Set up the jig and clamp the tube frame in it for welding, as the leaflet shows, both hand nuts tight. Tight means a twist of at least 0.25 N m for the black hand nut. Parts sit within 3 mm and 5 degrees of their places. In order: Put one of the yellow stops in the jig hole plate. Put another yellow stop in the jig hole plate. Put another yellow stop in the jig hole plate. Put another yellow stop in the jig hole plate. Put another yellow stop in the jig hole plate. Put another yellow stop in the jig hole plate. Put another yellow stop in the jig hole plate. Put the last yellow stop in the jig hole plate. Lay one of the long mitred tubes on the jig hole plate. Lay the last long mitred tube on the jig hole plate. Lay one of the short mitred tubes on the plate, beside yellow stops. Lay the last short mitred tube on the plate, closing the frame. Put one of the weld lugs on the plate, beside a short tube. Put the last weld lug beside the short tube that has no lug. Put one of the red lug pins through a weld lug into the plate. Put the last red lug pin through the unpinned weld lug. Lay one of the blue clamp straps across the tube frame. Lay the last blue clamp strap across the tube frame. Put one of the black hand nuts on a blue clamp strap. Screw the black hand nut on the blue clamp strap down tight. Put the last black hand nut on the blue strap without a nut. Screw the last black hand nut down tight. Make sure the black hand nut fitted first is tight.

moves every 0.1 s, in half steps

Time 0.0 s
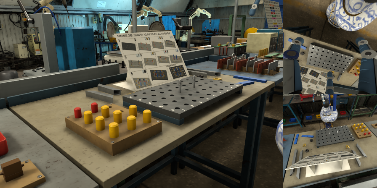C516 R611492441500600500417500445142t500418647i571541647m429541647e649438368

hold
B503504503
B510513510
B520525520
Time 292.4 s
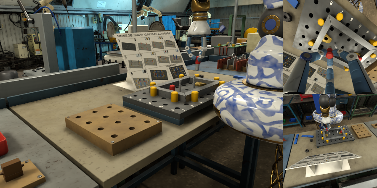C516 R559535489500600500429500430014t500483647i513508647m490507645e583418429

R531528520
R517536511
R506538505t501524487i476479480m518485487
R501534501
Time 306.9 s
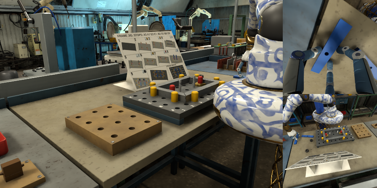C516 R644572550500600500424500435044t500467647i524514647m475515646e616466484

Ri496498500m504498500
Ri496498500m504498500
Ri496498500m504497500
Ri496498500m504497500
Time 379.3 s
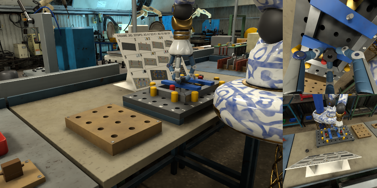C516 R535551463500600500563500422040t500472646i524513647m476513647e553425410

Ri508506500
Rt500495500i505503500m495503500
hold
hold
R499498499
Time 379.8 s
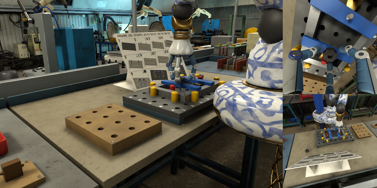C516 R535551463500600500563500422056t500463646i531518647m469518647e553425410

hold
hold
R501498499
R500500497499500499500
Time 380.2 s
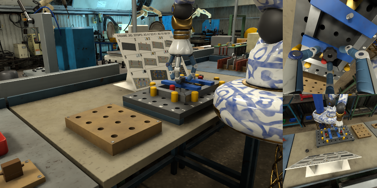C516 R534551463500600500563500422057t500463646i531518647m469518647e553425410

R499500499499488499500
R499500501500470500500
R501500501500448500500
R501500499500430500500
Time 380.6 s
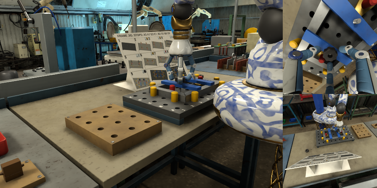C516 R535551462501600500581499441057t500463646i531518647m469518647e554425411

R500500500500412500500
R500500500500400500500
R500498500499394501500
R500498500499394501500
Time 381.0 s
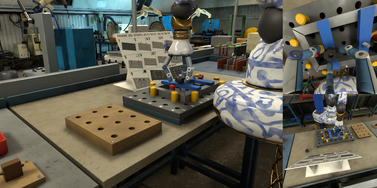C516 R535551461500600500600500510057t500463646i531518647m469518647e559423416

R500498500500394500500
R500500500500394500500
R500500500497394500500
R500500500497394500500
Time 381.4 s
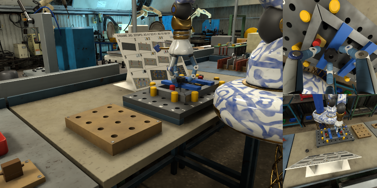C516 R537551461501600499565500576057t500463646i531518647m469518647e562421420

R500498500499394501500
R500498500500392500500
R500500500500392500500
R500500500499394501500
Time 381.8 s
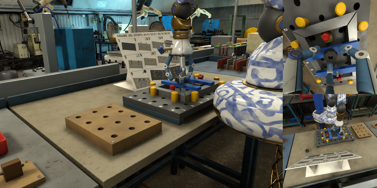C516 R537551462501600500493500600057t500463646i531518647m469518647e566421423

R500500500497394500500
R500500500499394499500
R499500501500394500500
R500500500499394501500
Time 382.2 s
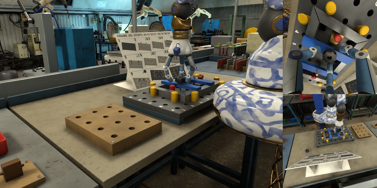C516 R537551463501600500426501567057t500463646i531518647m469518647e568420425

R500500500499392501500
R500500500500392500500
R500500500500392500500
R500500500499392499500
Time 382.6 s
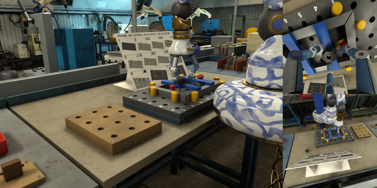C516 R537551464501600500400501496057t500463646i531518647m469518647e570420427

R500500500499394499500
R500500500499394501500
R500500500499394501500
R500498500500394500500
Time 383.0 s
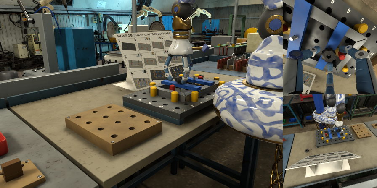C516 R536551464501600500431500428057t500463646i531518647m469518647e572420430

R500498500500394500500
R500500500500394500500
R500500500499394501500
R500500500499392501500
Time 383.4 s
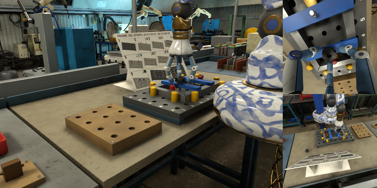C516 R534551464500600500501500400057t500463646i531518647m469518647e574420432

R501498499500400500500
R503500500500412500500
R500500500500432500500
R500500500500450500500
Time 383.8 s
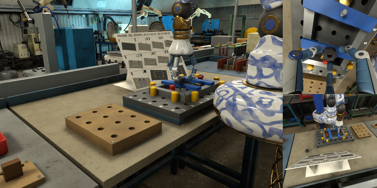C516 R534551463501600500555500417057t500463646i531518647m469518647e576420434

R500498500500470500500
hold
hold
hold
Rt500504500i496498500m504498500
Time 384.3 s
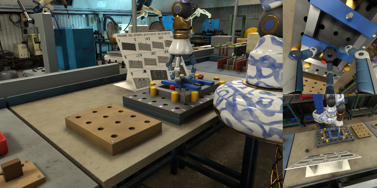C516 R534551462501600500563500422056t500463646i531518647m469518647e576420434

Rm504497500
Rt500504500i496497500m504497500
R499500501t500504500i496497500m504497500
Rt500504500i496497500m504498500
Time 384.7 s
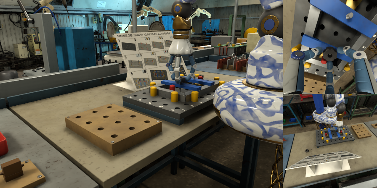C516 R534551463501600500562500422044t500469646i526515647m474514647e576420434

R500500500t500504500i496498500m505498500
Rt500504500i496498500m505498500
Rt500504500i498499500m504498500
Rt500499500i500501500m504497500
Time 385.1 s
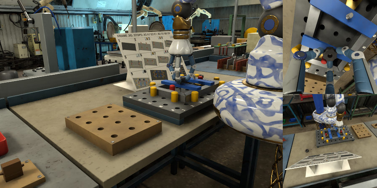C516 R534551463501600500562500422037t500472647i524514647m480512647e576420434

Rm504497500
Rm502499500
Rt500507498i491495496m507496496
Rt500513496i484491493m514492492
R500500503t500511497i487492495m512493494
Rt500511496i485491494m514492493
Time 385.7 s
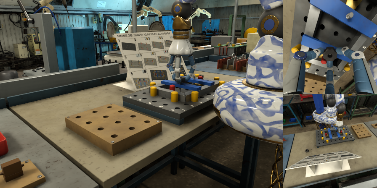C516 R534551463501600500563500422033t500474646i523513646m482511646e576420434

Rt500513495i482490492m516491491
R501500501500504500500t500515494i480488490m519489489
R501500501500516500500t500516494i478487489m521488488
R500500500500534500500t500518492i476485487m524487486
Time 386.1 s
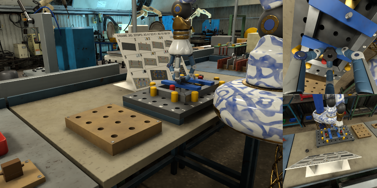C516 R534551463500600500559500419032t500474646i522514646m481510646e576420434

R500500500500552500500m524488486
R501500501500570500500
R501500501500586500500
R501500501500598500500
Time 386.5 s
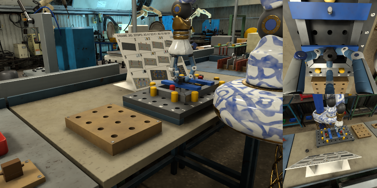C516 R534551464500600500516500401032t500474646i522513646m481510646e575420433

R503500500500602500500
R503500500501602499500
R501500499500604497500
R501500499500604500500
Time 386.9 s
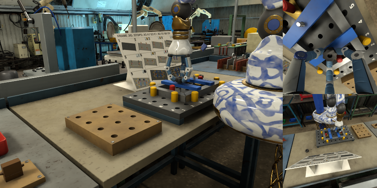C516 R535551465501600500445501416032t500474646i521513646m481509646e572420431

R503500497500604500500i477486487m524490486
R503500497500604500500
R501500496500604500500
R501500496500604500500
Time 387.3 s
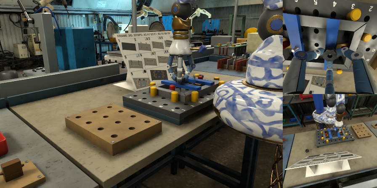C516 R536551465500600500403500475032t500474646i521513646m481509646e571420429

R500500494500602500500
R500500494499604499500
R500500494499604499500i478485488m525491487
R498500493501602499500
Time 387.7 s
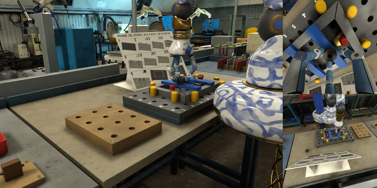C516 R538551465501600499412501547032t500474646i521514646m481510646e569421427

R498500493501602499500
R498500493500604500500
R497500494500602500500
R497500494500602500500
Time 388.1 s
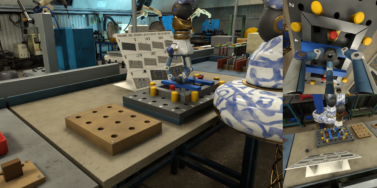C516 R538551463501600500466501594032t500475646i521514646m481510646e566421424

R496500496500604500500
R496500496500604500500
R496500496500602500500
R494498497501602499500i479483487m526491486
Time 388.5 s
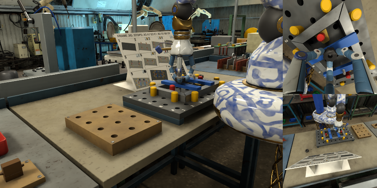C516 R538551462501600499538500592032t500476646i521514646m481511646e564421422

R494498497501604499500
R494500500501604501500
R494500500501602501500
R496500502500602500500
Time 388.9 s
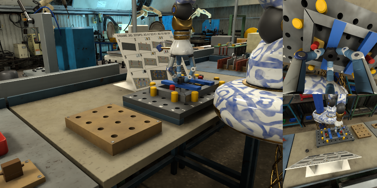C516 R536551461501600500591500542032t500476645i522514646m482512646e560422418

R496500502500604500500
R497500503501604499500
R499500501503604500500t499516493i476485487m525489486
R499500501503598500500
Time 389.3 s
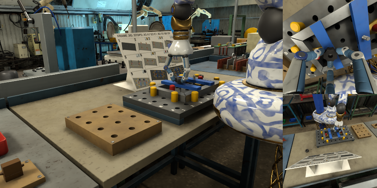C516 R535551462501600500596499470032t500476645i522514646m482512646e556424414

R500500503500586500500
R500500503500570500500
R501500501500552500500
R501500501500534500500
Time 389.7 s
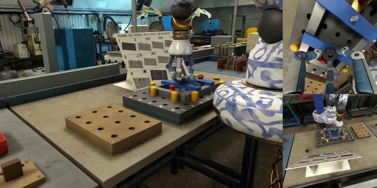C516 R534551463500600500568499427032t500476646i522514646m482511646e552426410

R501500501500516500500
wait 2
Rt500510496i485491493m516494493
Rt500502499i497498499m503499499
Rt500499500i501500500m499500500
Rt500499500i501501500m499501500
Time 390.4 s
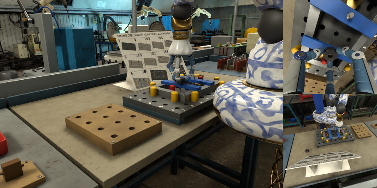C516 R534551463500600500562499422036t500473646i524515647m480512647e551426410

Rt500498500i501501500m499501500
Rt500498500i502501500m499501500
Rt500492500i506503500m491505500
Rt500491500i506503500m487507499
Rt500494501i505502500m490505500
